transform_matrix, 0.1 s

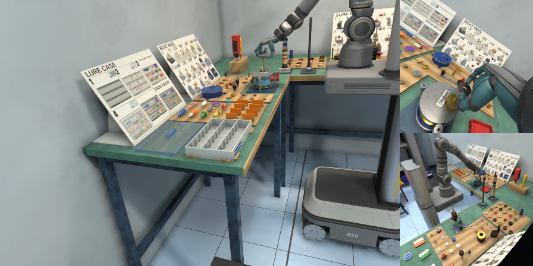R 459 33 945, 17 27 -95, 98 -1 18, 15, tips 14 20 91, 14 56 92, 5 38 53. Base. Camera 167 1428 1223, 40 -82 -42, -91 -39 -11
matrix: -0.042 0.984 0.174 0.459 0.962 -0.007 0.273 0.033 0.270 0.179 -0.946 0.945; gripper: 0.015; thumb: 0.014 0.020 0.091; index: 0.014 0.056 0.092; middle: 0.005 0.038 0.053
base: 0.000 0.000 0.000

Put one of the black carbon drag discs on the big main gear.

matrix: -0.043 0.982 0.182 0.459 0.963 -0.008 0.269 0.032 0.266 0.187 -0.946 0.943; gripper: 0.000; thumb: 0.013 0.022 0.089; index: 0.016 0.049 0.089
